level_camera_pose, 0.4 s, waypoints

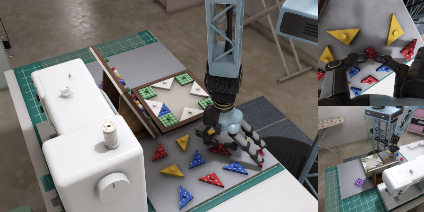R 186 825 674, 7 100 -2, 93 -8 -35, 14, tips 0 -20 158, 30 124 157, 0 17 160, -30 124 157. Camera 863, -1 69 72, 100 2 0
R547706418507600498593492465014t500500500i500500500m500500500r500500500

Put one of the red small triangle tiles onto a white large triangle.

R547707418507600498593492465004t500503499i500500501m500495499r500499500
